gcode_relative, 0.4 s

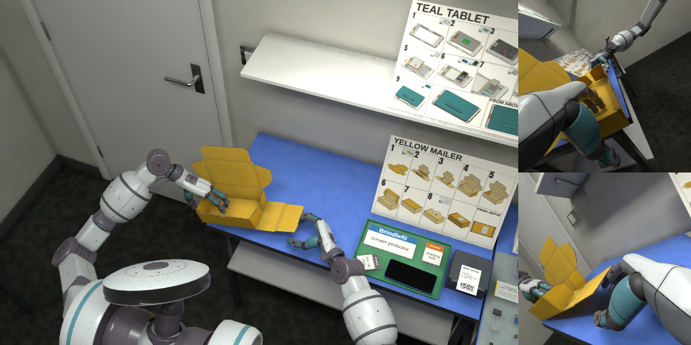R 681 -172 843, 5 91 -41, 98 3 19, 53, tips 22 21 153, 30 95 155, 6 95 155. L 692 163 825, 0 -23 -97, -9 97 -23, 100, tips 21 2 153, 30 -118 155, 6 -119 154. Base. Camera -277 -493 2487, 56 25 -79, 34 -94 -6

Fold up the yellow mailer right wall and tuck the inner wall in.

T1 G91 G1 X0.0 Y0.0 Z0.0 A0.0 B0.0 C0.0 S53.6
T2 G91 G1 X-0.4 Y-8.7 Z0.1 A0.2 B-0.7 C-0.5 S99.7
